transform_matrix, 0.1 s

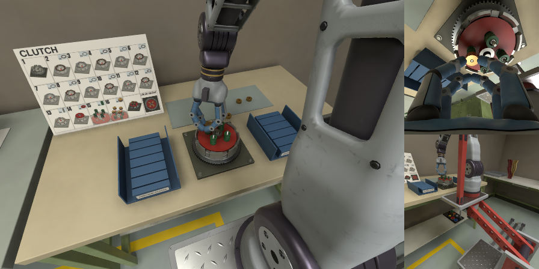R 642 28 979, -18 14 -97, -63 -78 0, 18, tips 18 -16 147, 18 18 147, -18 5 142, -18 -6 143. Base. Head -19 49. Camera 287 165 1374, 62 -21 -76, -32 -95 0
matrix: 0.756 -0.630 -0.178 0.642 -0.615 -0.776 0.139 0.028 -0.226 0.004 -0.974 0.979; gripper: 0.018; thumb: 0.018 -0.016 0.147; index: 0.018 0.018 0.147; middle: -0.018 0.005 0.142; ring: -0.018 -0.006 0.143
base: 0.000 0.000 0.000
head: -0.331 0.857

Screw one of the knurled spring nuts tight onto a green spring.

matrix: 0.330 -0.941 -0.073 0.650 -0.915 -0.338 0.219 0.033 -0.230 -0.005 -0.973 0.980; gripper: 0.003; thumb: 0.019 -0.001 0.141; index: 0.017 -0.003 0.138; middle: -0.018 -0.003 0.138; ring: -0.018 0.003 0.139
